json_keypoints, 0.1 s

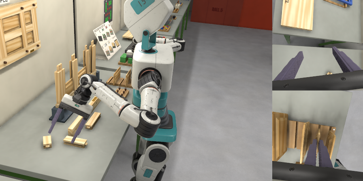R 163 -524 103, 0 -1 -100, -99 17 0, 7. L 402 487 215, 39 28 -87, 91 2 42, 92. Base. Camera 63 1458 939, 4 -89 -45, -100 -7 6
{"right": {"points": [162.2, -523.0, 223.3, 175.9, -526.2, 103.4, 149.2, -521.6, 103.2]}, "left": {"points": [354.5, 453.0, 320.1, 452.6, 488.0, 238.4, 351.2, 485.4, 191.8]}, "base": [0.0, 0.0, 0.000]}

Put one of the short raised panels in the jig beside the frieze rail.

{"right": {"points": [162.2, -523.0, 225.3, 172.6, -525.6, 105.4, 152.5, -522.2, 105.3]}, "left": {"points": [354.3, 452.7, 320.1, 452.4, 487.7, 238.5, 351.1, 485.2, 191.9]}, "base": [-0.2, 0.0, 0.000]}
